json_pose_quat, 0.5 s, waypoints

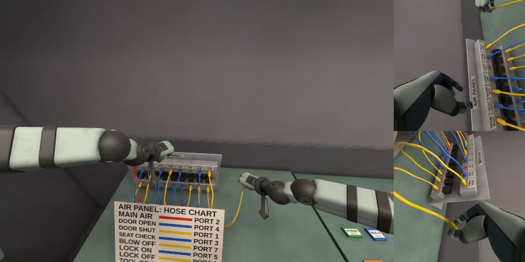R 520 -177 1039, 42 -18 -89, 57 82 10, 4, tips 13 26 105, 14 47 106, 6 38 53, -9 36 47. L 498 179 1205, 35 32 -88, -77 63 -7, 17, tips 12 -19 105, 13 -60 105, 5 -36 62, -8 -34 55. Base. Camera 142 9 1598, 81 9 -58, 11 -99 0
{"right": {"position": [0.520, -0.177, 1.039], "rotation": [0.233, 0.301, 0.924, -0.024], "gripper": 0.004, "thumb": [0.013, 0.026, 0.105], "index": [0.014, 0.047, 0.106], "middle": [0.006, 0.038, 0.053], "ring": [-0.009, 0.036, 0.047]}, "left": {"position": [0.498, 0.179, 1.205], "rotation": [0.235, -0.423, 0.872, 0.071], "gripper": 0.017, "thumb": [0.012, -0.019, 0.105], "index": [0.013, -0.060, 0.105], "middle": [0.005, -0.036, 0.062], "ring": [-0.008, -0.034, 0.055]}, "base": [0.000, 0.000, 0.000]}

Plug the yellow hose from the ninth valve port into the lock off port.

{"right": {"position": [0.525, -0.122, 1.072], "rotation": [0.241, 0.236, 0.941, -0.003], "gripper": 0.000, "thumb": [0.016, 0.038, 0.101], "index": [0.015, 0.036, 0.102], "ring": [-0.009, 0.037, 0.047]}, "left": {"thumb": [0.012, -0.018, 0.105], "middle": [0.005, -0.036, 0.063], "ring": [-0.008, -0.034, 0.054]}}
